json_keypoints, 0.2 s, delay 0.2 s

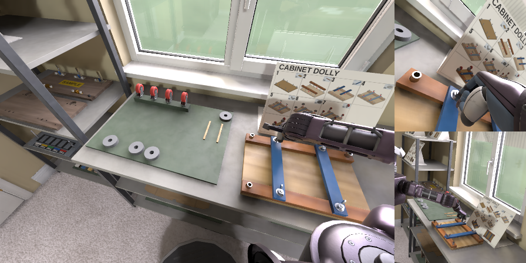R 412 -427 69, 0 0 -100, 71 -70 0, 0, tips 17 37 68, 14 43 105, 5 37 63, -8 33 55, -19 33 50. Base. Head -15 49. Camera 124 -24 562, 64 -17 -75, -26 -97 0
{"arm": {"points": [412.2, -426.8, 189.2, 405.1, -420.0, 69.2, 419.3, -434.0, 69.2], "thumb": [17.3, 36.7, 67.6], "index": [13.9, 43.5, 105.3], "middle": [4.7, 37.0, 62.8], "ring": [-8.3, 33.4, 55.5], "little": [-19.0, 32.6, 49.8]}, "base": [0.0, 0.0, 0.000], "head": [-0.261, 0.854]}

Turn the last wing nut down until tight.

{"arm": {"points": [439.5, -428.4, 188.8, 432.6, -421.3, 68.8, 446.8, -435.3, 68.9], "thumb": [17.8, 37.2, 68.0], "index": [14.6, 39.2, 103.8], "middle": [5.1, 36.9, 63.5], "ring": [-8.3, 33.4, 55.4], "little": [-18.6, 32.7, 50.3]}, "head": [-0.259, 0.854]}
